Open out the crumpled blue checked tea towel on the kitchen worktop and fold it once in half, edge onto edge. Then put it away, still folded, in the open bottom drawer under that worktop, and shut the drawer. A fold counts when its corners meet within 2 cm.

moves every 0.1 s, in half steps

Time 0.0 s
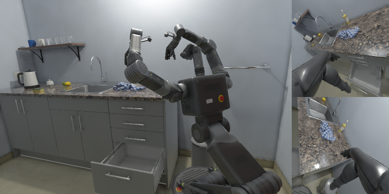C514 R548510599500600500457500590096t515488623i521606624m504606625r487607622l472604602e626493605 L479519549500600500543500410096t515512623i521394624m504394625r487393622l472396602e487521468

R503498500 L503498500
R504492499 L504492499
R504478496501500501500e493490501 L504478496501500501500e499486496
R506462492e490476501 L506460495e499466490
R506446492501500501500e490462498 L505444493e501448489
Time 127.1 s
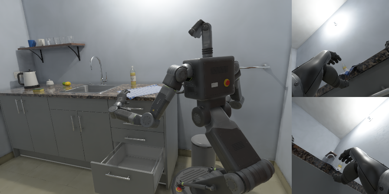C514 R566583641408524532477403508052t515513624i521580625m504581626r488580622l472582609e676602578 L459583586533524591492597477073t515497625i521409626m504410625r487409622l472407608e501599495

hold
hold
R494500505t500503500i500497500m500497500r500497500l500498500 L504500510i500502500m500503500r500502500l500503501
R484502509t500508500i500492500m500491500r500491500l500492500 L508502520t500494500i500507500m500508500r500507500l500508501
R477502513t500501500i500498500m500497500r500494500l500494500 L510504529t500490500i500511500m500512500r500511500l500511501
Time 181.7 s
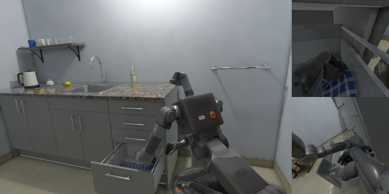C514 R532691551440535428423500564022t515528624i521564625m504565625r488565622l472567609e647679610 L510747598561579491471512405000t514463625i517448626m504452626r487453622l473451609e491674517

L511514512
L505504506501498501500
hold
hold
hold
hold
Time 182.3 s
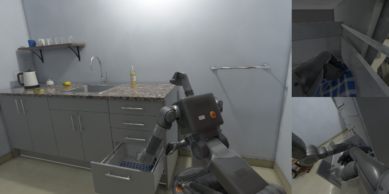C514 R532691551440535428423500564022t515528624i521564625m504565625r488565622l472567609e647679610 L511749600560580493472512405000t514463625i517448626m504452626r487453622l473451609e492675518

L500506506498500504500
L502514511498500507500
L502520517498502510500
L504520516498502510500
L501518516497502508500
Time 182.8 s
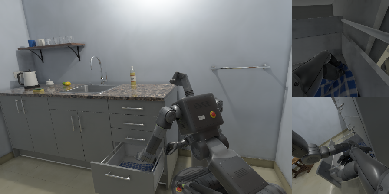C514 R532691551440535428423500564022t515528624i521564625m504565625r488565622l472567609e647679610 L511753603555583491471509405000t514463625i517448626m504452626r487453622l473451609e493676522

L502518511497502508500
L501516513498502510500
L501516510497502511500
L499514511497502511500
L500512508495502510500
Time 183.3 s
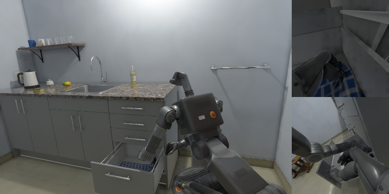C514 R532691551440535428423500564022t515528624i521564625m504565625r488565622l472567609e647679610 L511758605548587488469504405000t514463625i517448626m504452626r487453622l473451609e493676526

L500506506
hold
L500498500
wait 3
L503496503t504475490
L503498506t503484494i503507497m500499498r500493501l498494501
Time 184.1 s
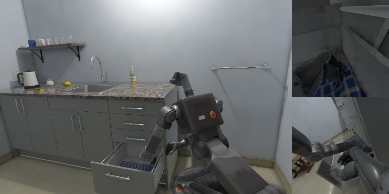C514 R532691551440535428423500564022t515528624i521564625m504565625r488565622l472567609e647679610 L511759606547587487468503405000t514463625i517448626m504451626r487452622l473451609e493676528

L502498509t502504498i503492500m500489498r499484501l497483501
L502498509t501518499i503480500m500478500r499476500l499477500
L502496509t500522500i502480500m500476500r501483499l501480499
L504496507i501483499m500484500
L504498507t500506500i500493499r501494499l501494499
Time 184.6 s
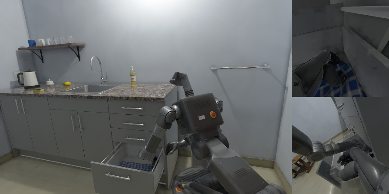C514 R532691551440535428423500564022t515528624i521564625m504565625r488565622l472567609e647679610 L512758608547587487468503405041t515482624i521426625m504425625r488429622l472425609e494677529

L504498507i500498500
L502498509
L502496509
L502496509
L501496507
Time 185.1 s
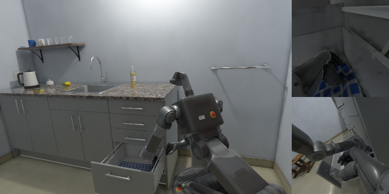C514 R532691551440535428423500564022t515528624i521564625m504565625r488565622l472567609e647679610 L512758610547587487468503405042t515482624i521425626m504425625r488425621l472423609e494677531

L501498507
L504498507
L504498507
L503496506
L501496504
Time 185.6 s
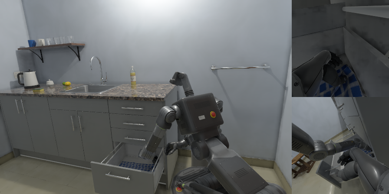C514 R532691551440535428423500564022t515528624i521564625m504565625r488565622l472567609e647679610 L513758612547587487468503405042t515482624i521425626m504425625r488425621l472423609e494677533

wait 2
L500498500
hold
L496498498504500502500
L487498498510498505500
L479498495515498508500
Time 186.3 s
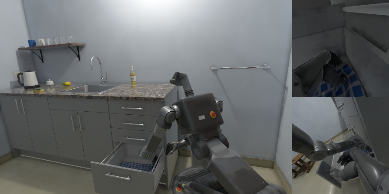C514 R532691551440535428423500564022t515528624i521564625m504565625r488565622l472567609e647679610 L511759612545589491469506405042t515482624i521425626m504425625r488425621l472423609e495677532

L475498493518496508500
L472498493519496509500
L473498495518498511500
L472498499518498514500
L470500500516498518500
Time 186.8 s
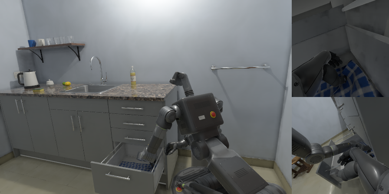C514 R532691551440535428423500564022t515528624i521564625m504565625r488565622l472567609e647679610 L504759612537593505470518406042t515482624i521425626m504425625r488425621l472423609e495677527

L467500503516496521500
L467500503516498521500
L467500503516498521500
L464500508513498520500e512504495
L464498511509498522500
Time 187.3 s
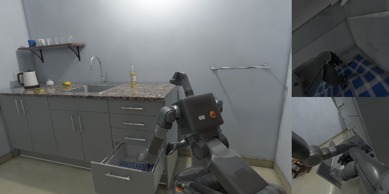C514 R532691551440535428423500564022t515528624i521564625m504565625r488565622l472567609e647679610 L495760614521596518468524408042t516482624i521425626m504425625r488425621l472423609e497678523

L461498511509498522500
L460498510509498522500t499499500
L458498511509496522500
L460498512506496522500t499500500
L463496512506498519500
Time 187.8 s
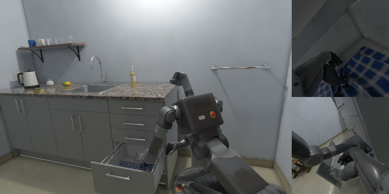C514 R532691551440535428423500564022t515528624i521564625m504565625r488565622l472567609e647679610 L484760617503597524466524409041t515481624i521425626m504425625r488425621l472423609e497678524

L471498507505498514500
L486498505
L497498500501500504500
hold
hold
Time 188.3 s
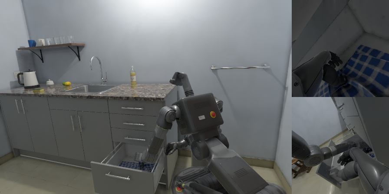C514 R532691551440535428423500564022t515528624i521564625m504565625r488565622l472567609e647679610 L481760618498597526465524409041t515481624i521425626m504425625r488425621l472423609e497678524

hold
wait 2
L504482499503502497500t500498500i500503500m500502500r500502500l501504500
L506468497507504496500t500495500i500505500m500504500r500504500l501506500
L509458495510504493500i500506500m500504500r500504500l500506500
L512460495510506493500t500496500i500506500m500504500r500504500l500505500
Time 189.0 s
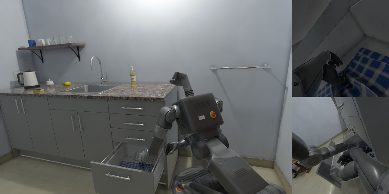C514 R532691551440535428423500564022t515528624i521564625m504565625r488565622l472567609e647679610 L482755617501596530464528411033t515478624i521430626m504428625r488428621l473428609e496677521

L519466497510510493500t500496500i500506500m500504500r500504500l500505500
L524474497509516495500i500506500m500504500r500504500l500505500
L530484497507524496500t500496500i500506500m500504500r500504500l500505500
L536494497503534497500t500496500i500506500m500504500r500504500l500505500
L541502498503540497500t500496500i500506500m500504500r500504500l500505500
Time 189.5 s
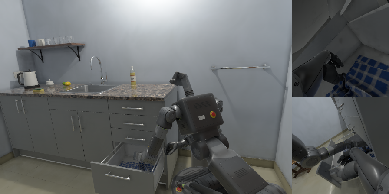C514 R532691551440535428423500564022t515528624i521564625m504565625r488565622l472567609e647679610 L489750616510593534452535420020t515472624i521439626m504434625r488434621l472436609e496677520

L545506499503542497500t500496500i500506500m500504500r500504500l500505500
L548508499503540497500t500496500i500506499m500504500r500504500l500505500
L550508501501542499500t500496500i500506499m500504500r500504500l500505500
L548506499501540499500t500496500i500505500m500504500r500504500l500505500
L545506499501540499500t500496500m500504500r500504500l500505500
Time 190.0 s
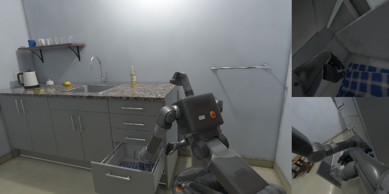C514 R532691551440535428423500564022t515528624i521564625m504565625r488565622l472567609e647679610 L500753616523592531428537442007t515466624i521448625m504440625r488441621l472444609e494677530

L537504499501534499500t500495500m500504500r500504500
L528502501501526499500t500495500m500504500r500504500
L517500501t499495500m500505500r500504500
Lt500495500m500505500r500504500
L501498499t500498499i500501499m500499500r500504500
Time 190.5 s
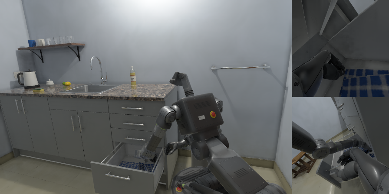C514 R532691551440535428423500564022t515528624i521564625m504565625r488565622l472567609e647679610 L507754616529592527419539456000t515460625i521449626m504447625r488447621l472447609e494677536

Lt501492497i500504498m500501499r500502500
Lt501485495i499508497m500503499
L500504500t500495499i499503499m500501500
L503516503
L504526504t501498499
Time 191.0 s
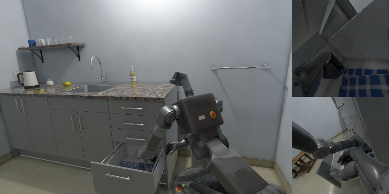C514 R532691551440535428423500564022t515528624i521564625m504565625r488565622l472567609e647679610 L507755616529592527419539456000t514457624i521448626m504448625r488449621l472447609e495677537

L504526504i500504499
L504522502
L501514501
L503512500
L500510500t501497499
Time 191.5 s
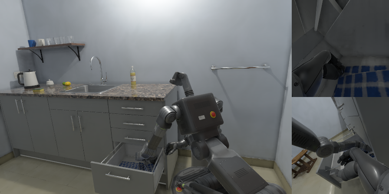C514 R532691551440535428423500564022t515528624i521564625m504565625r488565622l472567609e647679610 L507761617529592527419539456000t514458624i521449626m504448625r488449621l472447609e497677543

L504508496
L512502492
L520500487t501493498i499508497m500501499r500504500l500504500
L523498484t502486495i499512496m500503499
L523498484t503480492i499515494m500505498
